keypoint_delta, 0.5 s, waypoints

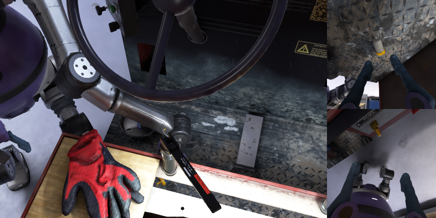R -458 858 429, 0 100 0, -88 0 -48, 100. L -59 1128 499, -25 95 -17, 54 0 -84, 45. Camera 1217, -5 84 55, 100 5 0

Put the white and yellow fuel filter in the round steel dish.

L501539503506500490494500509
